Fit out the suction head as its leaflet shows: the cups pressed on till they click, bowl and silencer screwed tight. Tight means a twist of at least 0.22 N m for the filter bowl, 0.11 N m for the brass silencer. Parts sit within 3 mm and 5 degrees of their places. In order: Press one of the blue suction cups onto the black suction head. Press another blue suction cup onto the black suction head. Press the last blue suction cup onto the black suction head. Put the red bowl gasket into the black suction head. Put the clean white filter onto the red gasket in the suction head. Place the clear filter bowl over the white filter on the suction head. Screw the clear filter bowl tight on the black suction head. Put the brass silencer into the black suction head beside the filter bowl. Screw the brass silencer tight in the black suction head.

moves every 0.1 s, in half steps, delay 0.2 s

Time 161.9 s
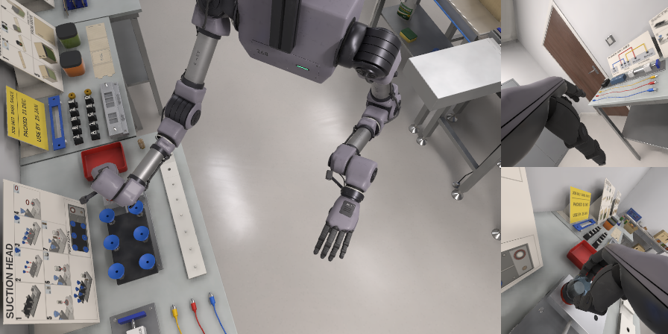C560 R383800402497600502456497590035t513520624i523570625m505569625r488543556l472540551e449744439 L557770347477586455539550577096t515512623i526395624m505394625r484394622l460398603e611755459

hold
hold
hold
R496500504
R496496504
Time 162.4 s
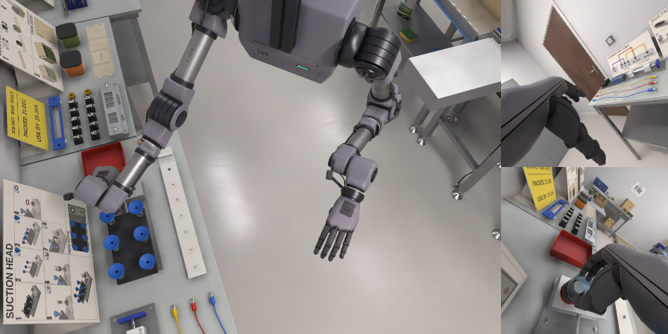C560 R383800402498600503489497599035t515521624i523571625m505570625r488543556l472540551e442732430 L557770347477586455539550577096t515512623i526395624m505394625r484394622l460398603e611755459

hold
hold
R496498501501502501500t502517496i499491498m500493498
Rt501506499i500497499m500498499
Rt500499500i500501500m500501500
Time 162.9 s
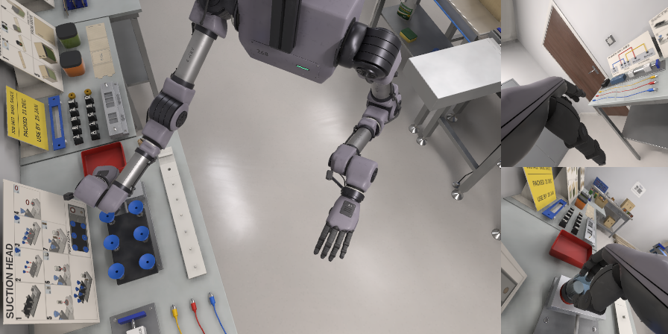C560 R383800402498600503489497599035t515521624i523571625m505569625r488543556l472540551e442733431 L557770347477586455539550577096t515512623i526395624m505394625r484394622l460398603e611755459

R496498501500498500500
R496498501501474499500i500501500m500501500
R496498501501444499500t501500500i500501500m500501500
R500502500500416497500t501498500i500503500m500503500
R503502500500400497500t500494500i501507500m500508500r500499503l500499502
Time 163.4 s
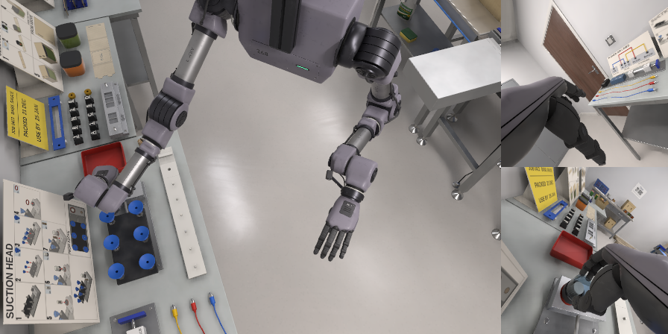C560 R382800402498600503483497599039t515518624i523573625m505572625r488543556l472540551e443734432 L557770347477586455539550577096t515512623i526395624m505394625r484394622l460398603e611755459

R503502500500392497500t499494500i501506500r500498506l500499504
R501502501501394499500t499497500r500498508l500499504
R500500500501392499500l500499505
R500500500500392497500t500501500r500499504
R500502500500390497500r500500502l500499503
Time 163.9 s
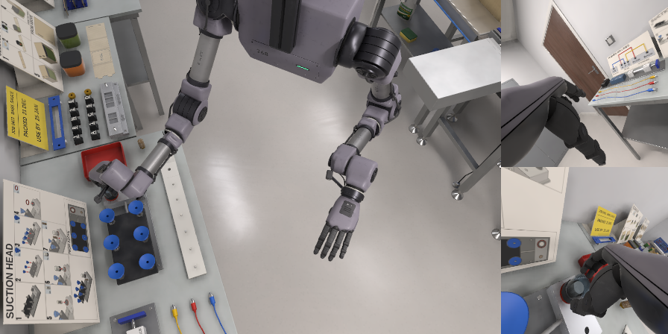C560 R383800402499600503415498552052t515512624i523580625m505580625r489541561l473539555e455753452 L557770347477587455539550577096t515512623i526395624m505394625r484394622l460398603e611755459

R500502500499390499500l500499502
R500500500497390497500r500500501
R500500500499390496500
R500500500499390496500
R501500499497390497500
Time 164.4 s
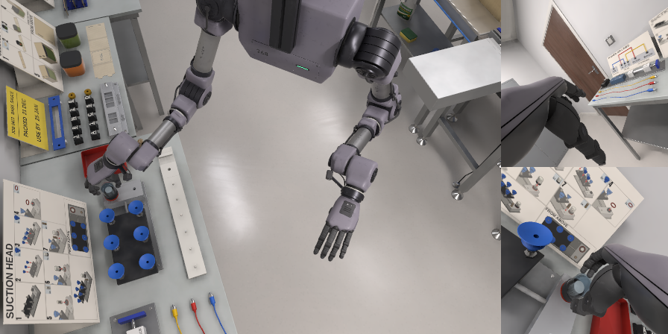C560 R383800402499600503409500460052t515513624i523580625m505580625r489540566l473538559e455760476 L557770347477587455539550577096t515512623i526395624m505394625r484394622l460398603e612755459

R500498500497392497500
R500498500499390496500
R497498500497392494500
R499498499497392494500
R500498500499394496500
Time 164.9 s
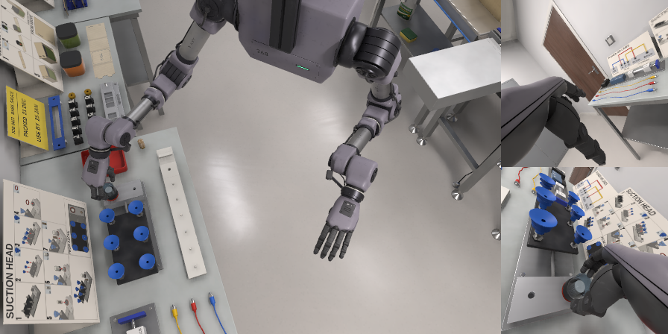C560 R383801402498600503482502402052t515513624i523580625m505580625r489540566l473538559e437753488 L557770347477587455539550577096t515512623i526395624m505394625r484394622l460398603e611755459

R500498500499394496500
R497498500500390497500
R499498499500392497500
R503498497502406496500
R503496497502426496500
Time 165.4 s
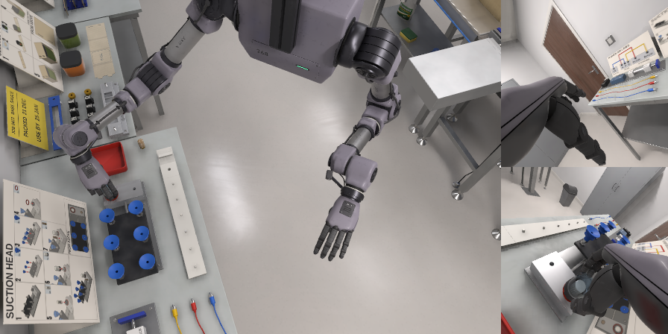C560 R382801402498600500570502428052t515513624i523580625m505580625r489540566l473538559e424742469 L557770347477586455538550577096t515512623i526395624m505394625r484394622l460398603e611755459

R503496500503454497500
R503496500
R504498502503496500500
hold
hold
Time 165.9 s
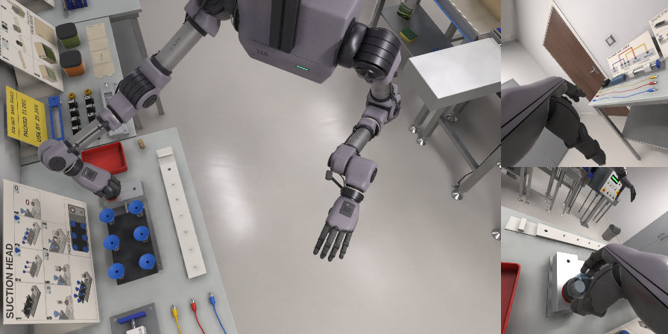C560 R382801402500600499597500475052t515513624i523580625m505580625r489540566l473538559e421726445 L557770347477586455538550577096t515512623i526395624m505394625r484394622l460398603e611755459

hold
hold
Rt500503500i500497500m500497500
Rt500505500i500495500m500495500
Rt500505500m500495500
R500500500500502500500t500504500i500496500m500495500
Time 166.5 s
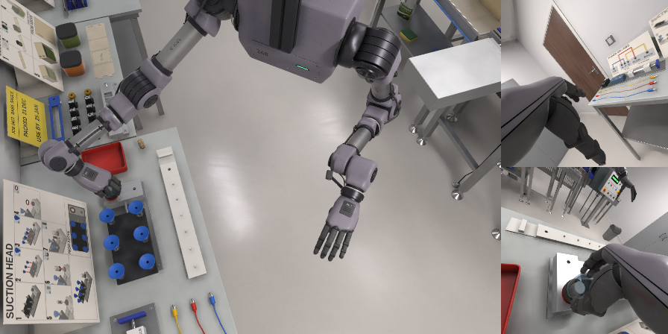C560 R383800402500600500597500476049t515515624i523578625m505579625r489540566l473538559e421727445 L557770347477586455539550577096t515512623i526395624m505394625r484394622l460398603e611755459

Rt500504500i500496500m500495500
R499502501500506500500t500504500i500496500m500495500
R497502500500528500500t500499500i500496500m500501500
R497502500500554500500t500501500i500501500m500499500
R499502501499580501500t500509498i500496499m500495498r500500499l500500499
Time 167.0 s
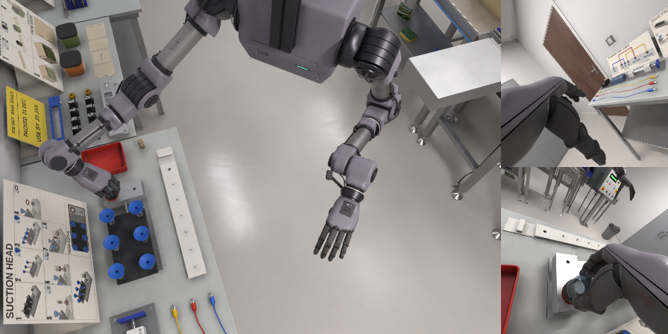C560 R383800402500600500596500471038t515520624i523573625m505573626r489540566l473538559e421727446 L557770347477586455539550577096t515512623i526395624m505394625r484394622l460398603e611755459

R500500500499598501500t501518496i499491498m500490497r500500497l500500497
R501500501497608500500t502522494i499487497m500488496
R501500499497610500500r500500497l500500498
R501500499497608500500m500488497r500500497l500500498
R501500499497610500500t502521495i499488498l500500498
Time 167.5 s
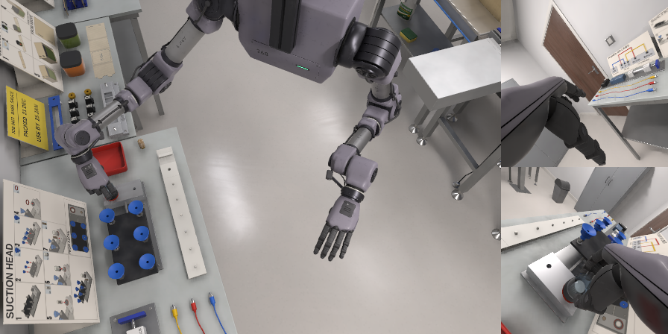C560 R383801402499600501548501412035t515522624i523573625m505572625r489540563l473538557e425744474 L557770347477587455539550577096t515512623i526395624m505394625r484394622l460398603e612755459

R500500497497608500500r500500497l500500498
R500500497499608501500
R499500499499608501500r500501497l500501498
R499500499499608501500
R499500499500608503500
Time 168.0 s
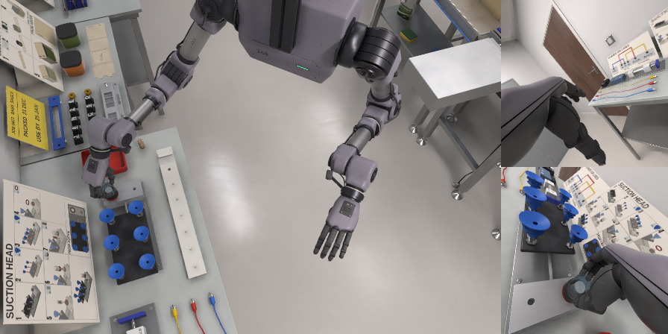C560 R383801402501600500455501411035t514522624i523572625m505571625r489540559l473538554e440754488 L557770347477587455539550577096t515512623i526395624m505394625r484394622l460398603e611755459

R499500499501608501500t503522494r500501499l500501498
R499500499501608501500
R497500500501612501500
R497500500503612500500r500501499l500501499
R497500500503608500500
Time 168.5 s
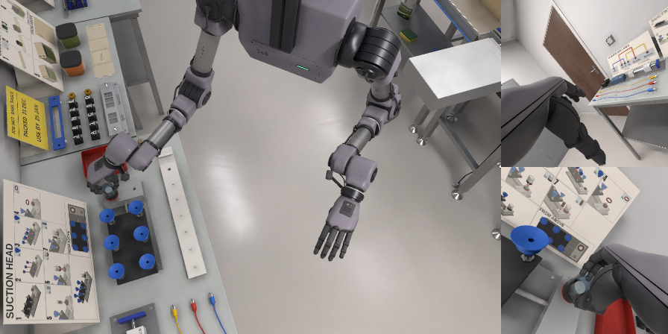C560 R383801402501600499401501486035t515521624i523572625m505571625r488542557l472539551e455760473 L557770347478586455539550577096t515512623i526395624m505394625r484394622l460398603e611755459

R497500500503608500500
R497500500503610500500
R497500500503608500500
R499500501503608500500
R499500501503594500500
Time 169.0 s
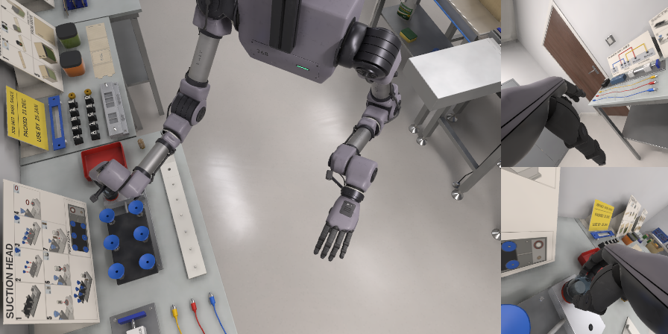C560 R382801402500600499432501574035t514521624i523571625m505570625r488543556l472540550e453751449 L557770347477586455539550577096t515512623i526395624m505394625r484394622l460398603e611755459

R499500501501578499500
R499498501501546499500
hold
R500500500500504500500t505523495i499490498
R499500501
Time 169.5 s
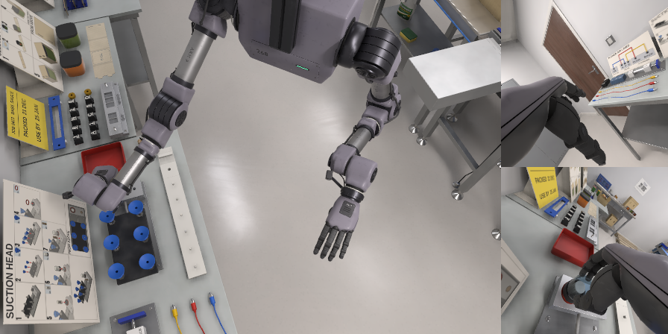C560 R382801402500600500489500599035t513521624i523571625m505571625r488543556l472540550e442734432 L557770347477586455539550577096t515512623i526395624m505394625r484394622l460398603e611755459

hold
R499500501t503517496i499492498m500492497
Rt501506499i500497499m500497499
Rt499500500i500501500m500501500
Rt500499500
R497500500500496500500i500501500m500501500
R499500499500472500500t501500500i500501500m500501500
R500500500500444500500t501498500i500503500m500503500
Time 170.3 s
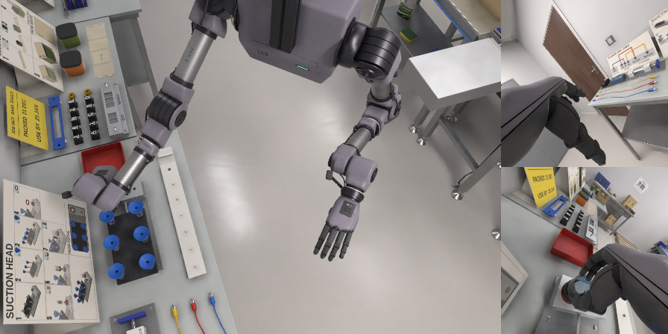C560 R382801402500600500490500599038t514519624i523573625m505572625r488543556l472540550e442733432 L557770347477586455539550577096t515512623i526395624m505394625r484394622l460398603e611755459

R503502500500416500500t501494500i501506500m500507500r500499503l500499503
R503502500500402500500t500495500i501506500r500498506l501498505
R503502500501394501500r500497507l501498506
R500502500501390501500m500501500r500499506l500499505
R500500500499392501500r500500504l500499504
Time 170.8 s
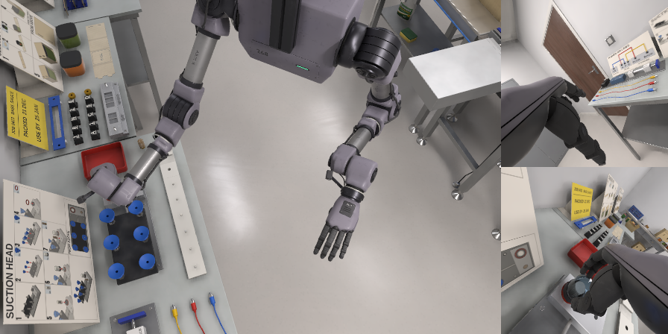C560 R382801402501600500441501581049t515514624i523578625m505579626r488541559l473539553e450747443 L557770347477587455539550577096t515512623i526395624m505394625r484394622l460398603e611755459

R500500500497390500500
R503500500499392501500
R501500499499392501500r500500501
R501500499499392499500
R500500500499390499500
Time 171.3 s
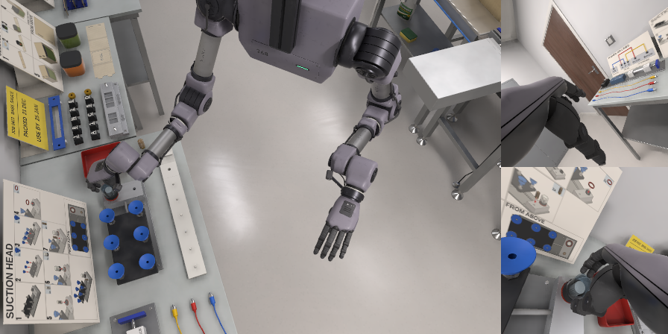C560 R383801402500600501400500496052t515513624i523580625m505580626r489540565l473537559e457759467 L557770347477587455539550577096t515512623i526395624m505394625r484394622l460398603e611755459

R500498500497392500500
R501500501497392500500
R501500501497394497500
R500498500499392496500
R497496500500392497500
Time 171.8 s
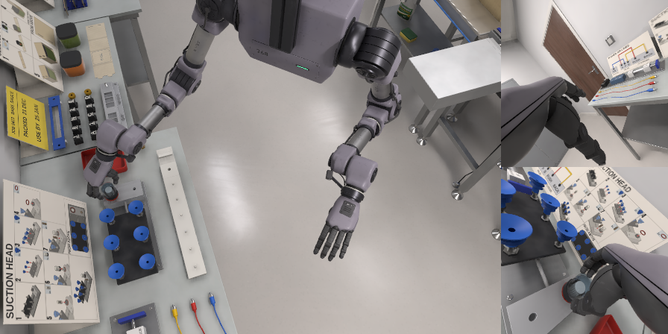C560 R383801402499600501446500416052t515513624i523580625m505580626r489540566l473537559e445757487 L557770347477587455539550577096t515512623i526395624m505394625r484394622l460398603e612755459

R497498500499392499500
R500498500497390497500
R500498500499392496500
R499496499500390497500
R499498499501392499500
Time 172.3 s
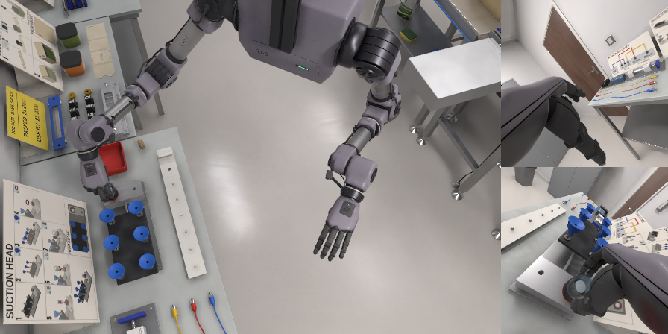C560 R383801402498600501538501407052t515513624i523580625m505580626r489540566l473537559e427746481 L557770347477586455539550577096t515512623i526395624m505394625r484394622l460398603e611755459

R501496499503406497500
R504496499503426497500
R504496499503454497500
R503498500501480499500
R503498503
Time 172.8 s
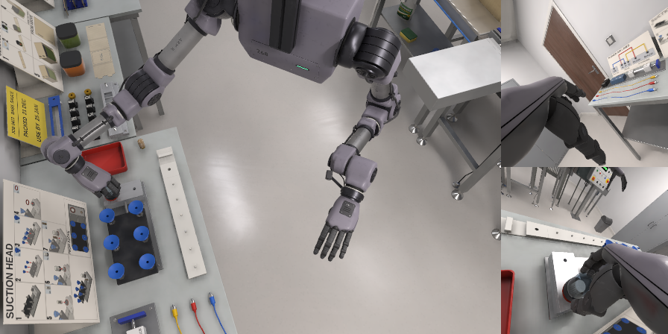C560 R382801402499600499594501467052t515513624i523580625m505580626r489540566l473537559e422730450 L557770347477586455538550577096t515512623i526395624m505394625r484394622l460398603e611755459

R503500503
hold
hold
Rt500502500i500499500m500498500
Rt500505500i500495500m500494500
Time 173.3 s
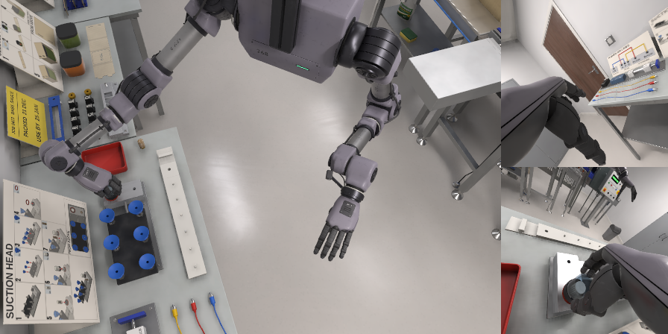C560 R383801402500600500597500475052t515513624i523580625m505580626r489540566l473537559e421727445 L557770347477586455539550577096t515512623i526395624m505394625r484394622l460398603e611755459

hold
Rt500505500i500495500m500494500
R500500500500502500500t500504500i500495500m500494500
R500500500500506500500t500504500i500495500m500494500
R499500501500528500500t500499500i500496500m500499499
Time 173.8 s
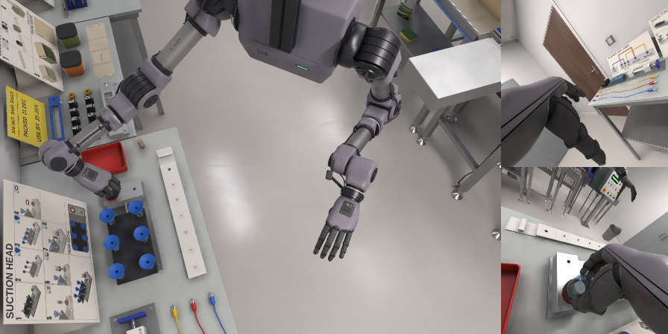C560 R383801402500600500597500475041t515518624i523575625m505574626r489540566l473537559e421727445 L557770347477586455539550577096t515512623i526395624m505394625r484394622l460398603e611755459

R497500500500554500500t501504500i500499500m500497499
R499502501500580500500t501513498i500495499m500493498r500500498l500501499
R500500500500598500500t502521495i499490498m500488496r500500497l500500497
R500500500497608500500t501522494i499488497m500486495
R500500500497608500500t502522494i499487497m500485495r500500497l500500498
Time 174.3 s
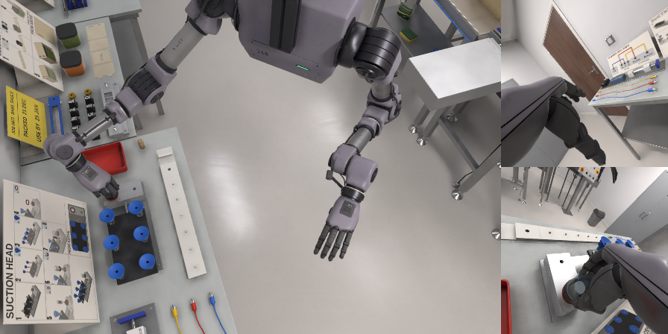C560 R383801402499600501583501444037t515521625i523572625m505572626r489540566l473537559e423737460 L557770347477587455539550577096t515512623i526395624m505394625r484394622l460398603e612755459

R500500500497610500500r500500497l500500498
R499500499497610500500t502522494l500500498
R499500499499608501500m500486496r500500497l500500498
R499500499499608501500
R499500499499610501500r500501497l500501498
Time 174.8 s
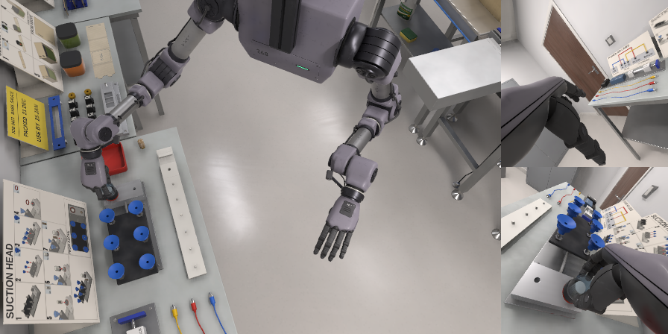C560 R383801402500600501502501400035t515521624i523571625m505571625r489540561l473537555e432750487 L557770347477587455539550577096t515512623i526395624m505394625r484394622l460398603e611755459

R499500499500610503500
R499500499501610501500
R499500499501610501500t503523494r500501498l500501499
R497500500501610501500
R500500500501610501500
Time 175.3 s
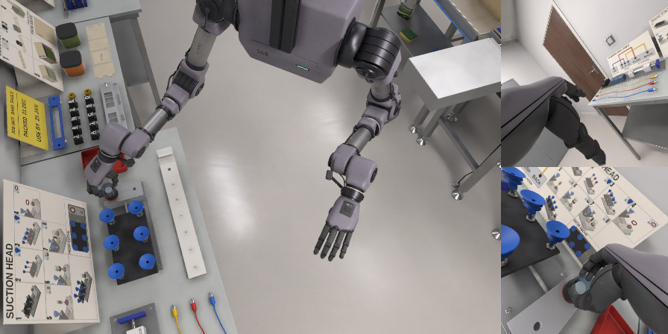C560 R383801401501600500419501441035t514521624i523570625m505571626r488541557l473538552e451759481 L557770347477586455539550577096t515512623i526395624m505394625r484394622l460398603e611755459

R500500500501608501500r500501500l500501499
R500500500503610500500
R500500500503610500500
R500500500503610500500
R500500500503608500500
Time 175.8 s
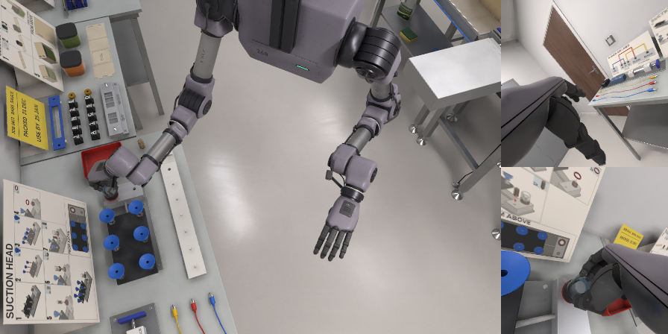C560 R383801401500600499406501534035t515521624i523570625m505571626r488543556l472540551e456756458 L557770347477586455539550577096t515512623i526395624m505394625r484394622l460398603e611755459

R500498500501604499500
R500498500501596499500
R500498500501578499500
R500498500501546499500
hold
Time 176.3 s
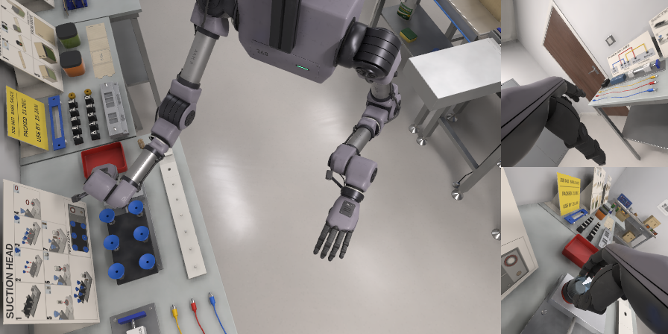C560 R382801402500600499470501595035t514521624i523570625m505571626r488543556l472540551e446740436 L557770347477586455539550577096t515512623i526395624m505394625r484394622l460398603e611755459

hold
hold
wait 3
R500498497
hold
hold
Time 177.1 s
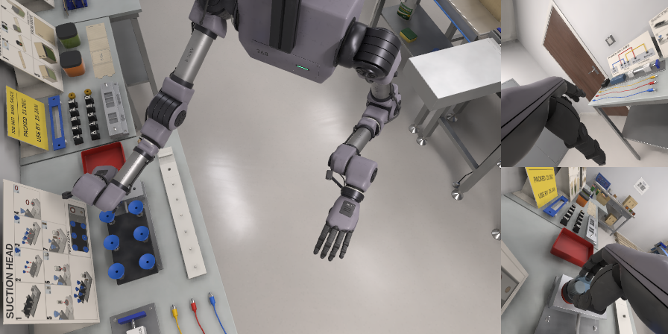C560 R382801402500600500489500599035t515521624i523570625m505571626r488543556l472540551e442733431 L557770347477586455539550577096t515512623i526395624m505394625r484394622l460398603e611755459

R499498499500502500500t502518496i499492498m500490496
Rt501506499i500497499m500496499
Rt500499500i500501500m500501500
R499498499500496500500
R500498497500472500500t500499500
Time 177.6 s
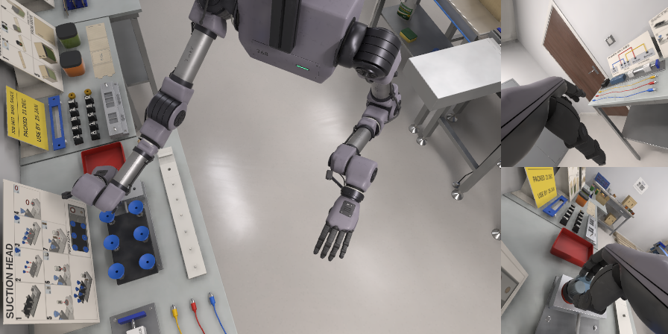C560 R382801402500600500490500599036t514521624i523571625m505572626r488543556l472540551e441732431 L557770347477586455539550577096t515512623i526395624m505394625r484394622l460398603e611755459

R500500497500444500500i500501500m500500499
R503502500500416500500t500497500i500502500m500502500
R500502500499400501500t500494500i501507500m500507500r500499503l500499502
R500502500499394501500i501507500m500508500r500499505l501498505
R501502501499390501500i500505500m500504499r500499505l501498506
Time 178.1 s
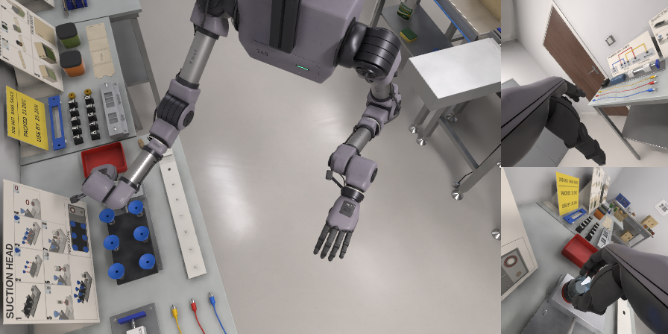C560 R382801401501600500456500590041t514519624i523574625m505574626r488543556l472540551e448743439 L557770347477587455539550577096t515512623i526395624m505394625r484394622l460398603e611755459

R501500501500392500500t501499500i500501500r500499505l500499505
R501500501500390500500r500499505l500500504
R500500500499390501500m500499500r500499504
R500502500499390501500
R500502500499392501500
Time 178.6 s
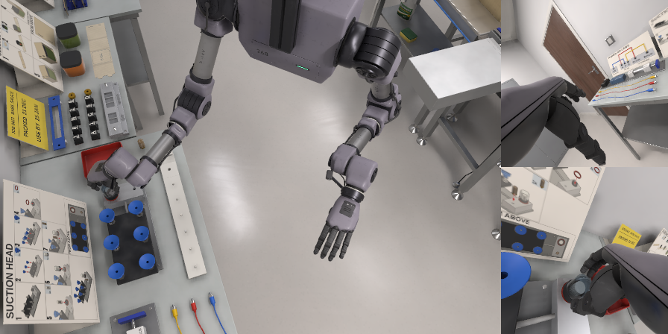C560 R383801401501600501401501516052t515513624i523580625m505580625r489541564l473538558e457758462 L557770347477587455539550577096t515512623i526395624m505394625r484394622l460398603e611755459

R500500500497390500500
R500498500497392497500
R500500500499390499500
R500500500499392499500
R501500501497392497500
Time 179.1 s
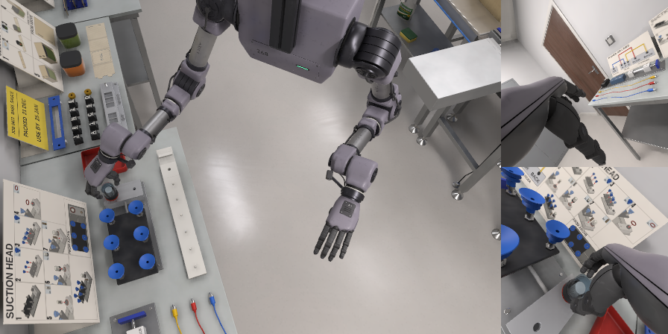C560 R383801401500600501431501428051t515513624i523580625m505580625r489540566l473538559e448758484 L557770347477587455539550577096t515512623i526395624m505394625r484394622l460398603e612755459

R499498501499392496500
R497498500499394496500
R497498500497392497500
R499498501499390499500
R499498501500392497500
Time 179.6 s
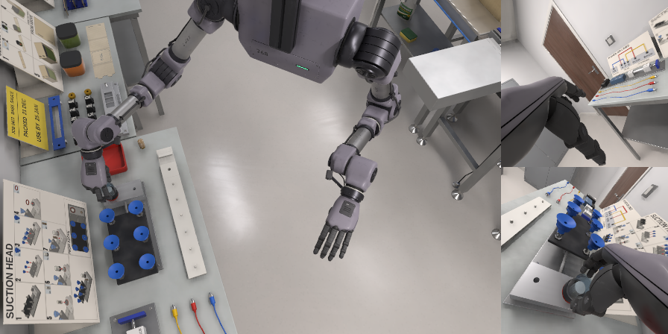C560 R383801402499600501520501402051t515513624i523580625m505580625r489540566l473538559e430748484 L557770347477586455539550577096t515512623i526395624m505394625r484394622l460398603e611755459

R499498499503394497500
R500496497503408497500
R503496497501426499500
R504498502503454497500
R504498502
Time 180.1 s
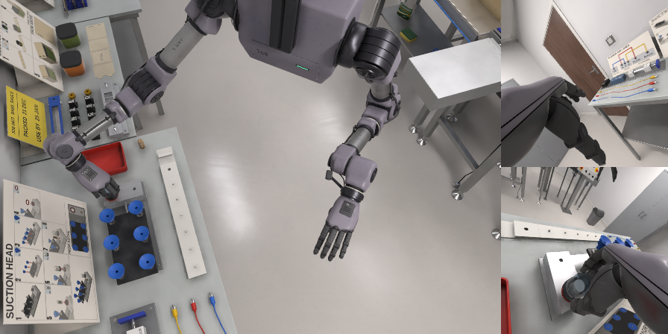C560 R382801401499600499590501456051t515513624i523580625m505580625r489540566l473538559e422734454 L557770347477586455538550577096t515512623i526395624m505394625r484394622l460398603e611755459

R503498503501496499500
hold
hold
Rt500501500i500499500m500499500
Rt500505500i500495500m500496500
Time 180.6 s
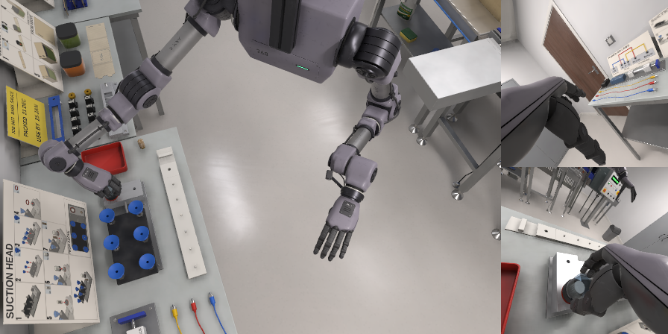C560 R383801402500600499597500476051t515513624i523580625m505580625r489540566l473538559e421726445 L557770347477587455539550577096t515512623i526395624m505394625r484394622l460398603e611755459

R500500500501502501500m500495500
Rt500505500i500495500m500495500
Rt500504500i500495500m500495500
R500500500499506499500t500504500i500495500m500495500
R499502499500528500500t500499500i500495500m500495500
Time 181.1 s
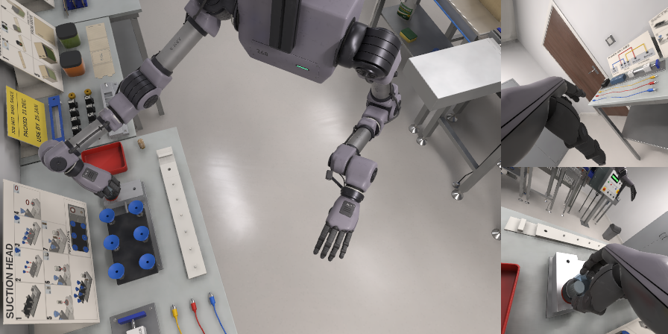C560 R383801402499600500597501475042t515518624i523575625m505575625r489540566l473538559e421727445 L557770347477586455539550577096t515512623i526395624m505394625r484394622l460398603e611755459

R500502500500554500500t500505499i500498499m500499499
R499502501500580500500t501514497i500494498m500495498r500500498l500500498
R499500501500598500500t501523495i499490498m500492497r500500497
R501500499497608500500t502522495i499489498m500490497l500500497
R501500499497610500500t502522495i499487498m500488497r500500497
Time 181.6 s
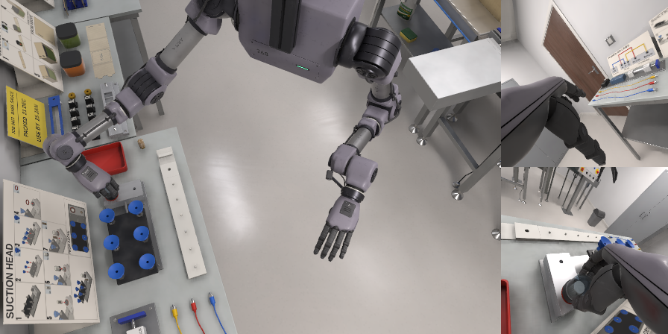C560 R383801402499600501583501444037t515520624i523572625m505572625r489540565l473538559e423737460 L557770347477587455539550577096t515512623i526395624m505394625r484394622l460398603e612755459

R501500499497610500500r500500497l500500498
R500502497497608500500l500500498
R500502497499608501500t503523494i499489497r500501497l500500498
R500502497499608501500
R500502497499608501500r500501497l500501498
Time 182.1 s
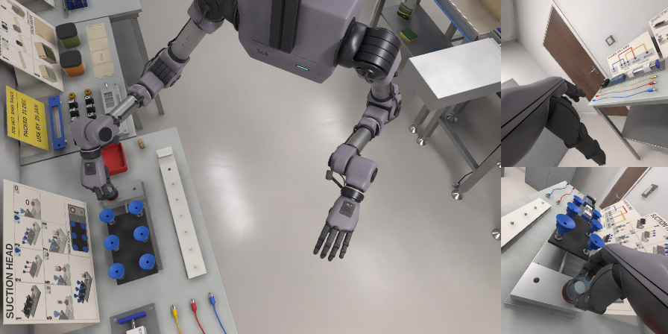C560 R383801402500600501501501400035t514521624i523571625m505571625r489540560l473538555e432750487 L557770347477587455539550577096t515512623i526395624m505394625r484394622l460398603e611755459

R499502499499608501500
R499502499500610503500
R499502499503608503500r500501499l500501498
R500502497501608501500
R499502499501608501500
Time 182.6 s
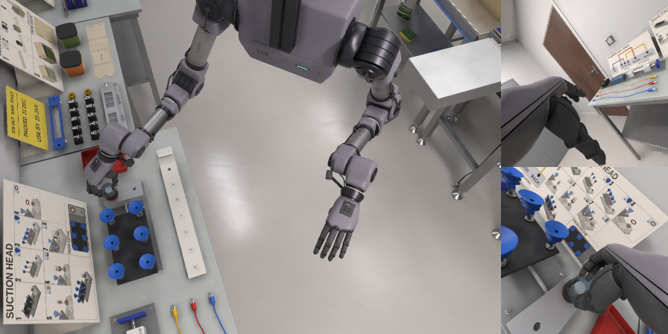C560 R383801401501600499419501442035t515521624i523570625m505571625r488542557l473539553e451759481 L557770347477587455539550577096t515512623i526395624m505394625r484394622l460398603e611755459

R499502499501610501500
R499502499503610500500
R499502499503612500500
R500502500503610500500
R500502500503608500500
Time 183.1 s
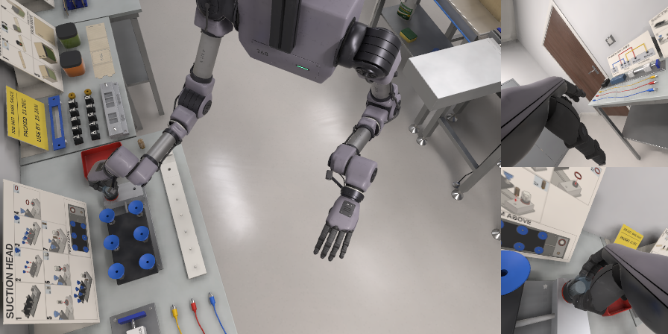C560 R382801401501600499406501533035t514521624i523570625m505571625r488543556l472540551e456756458 L557770347477586455538550577096t515512623i526395624m505394625r484394622l460398603e611755459

R500502500503606500500
R500502500503596500500t505524494i499490498l500501500
R500502500501576499500
R501502501500544500500
R501500501500518500500
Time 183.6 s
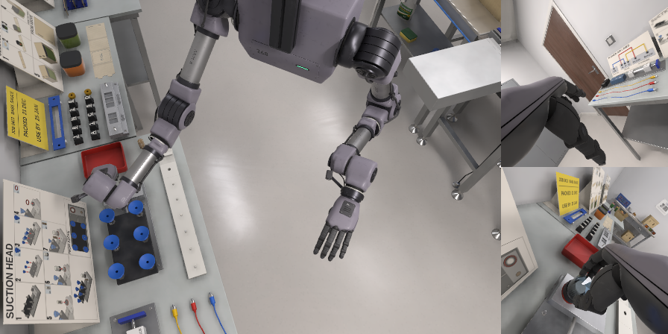C560 R382801402500600500471500596035t514521624i523570625m505571625r488543556l472540551e445739436 L557770347477586455538550577096t515512623i526395624m505394625r484394622l460398603e611755459

hold
R500502500
hold
hold
Rt503517496i499492498m500492497
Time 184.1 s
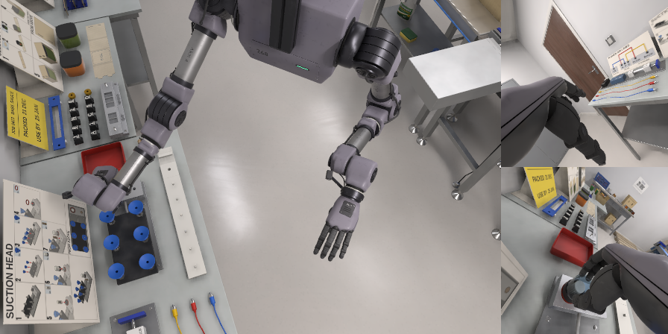C560 R383801402500600500490500600035t515521624i523571625m505571625r488543556l472541551e442733431 L557770347477586455539550577096t515512623i526395624m505394625r484394622l460398603e611755459

R499502499t501506499i500497499m500497499
Rt500499500i500501500m500501500
R499502499500496500500
R500502500500472500500t500499500
R500502500500444500500t500499500i500501500m500501500
R501502499500416500500t500497500i500503500m500502500
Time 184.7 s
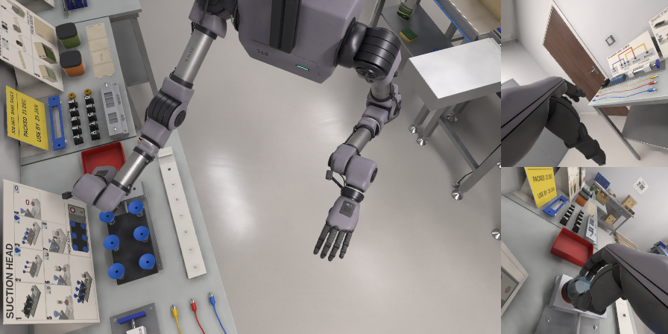C560 R382801402500600500489500599038t515519624i523573625m505573625r488543556l472541551e442733431 L557770347477586455539550577096t515512623i526395624m505394625r484394622l460398603e611755459

R501500499500400500500t500494500i501507500m500507500r500499503l500499502
R503500500500392500500t500495500m500507500r500498506l501498505
R501500501499390501500t500497500m500504500r500498507l501497506
R500500500499392501500r500499505l500498505
R500500500499390501500r500499504l500499504
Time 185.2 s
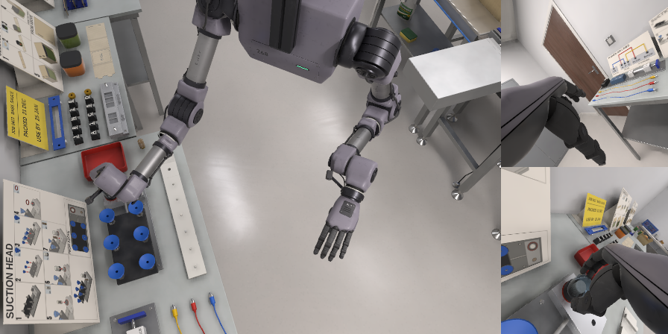C560 R383801401501600500426501567050t515514624i523579625m505579625r488541559l472539553e453751448 L557770347477587455539550577096t515512623i526395624m505394625r484394622l460398603e611755459

R500500500499390501500
R500500500499390501500
R500498500499392501500
R500498500499390501500
R500498500499390499500
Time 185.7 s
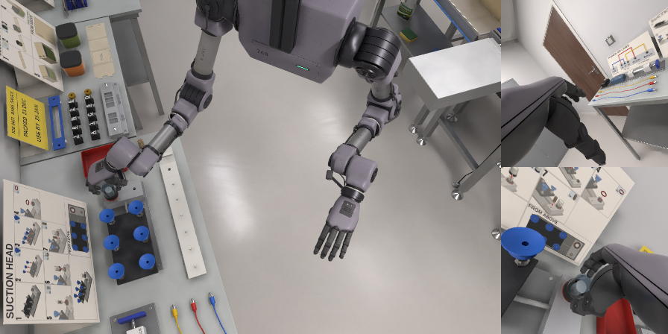C560 R383802401500600501402501478052t515513624i523580625m505580625r489540566l473537559e456760471 L557770347477587455539550577096t515512623i526395624m505394625r484394622l460398603e612755459

R500498500499390499500
R500496500499392499500
R500498503499390499500
R499498501497390497500
R497498500497392497500
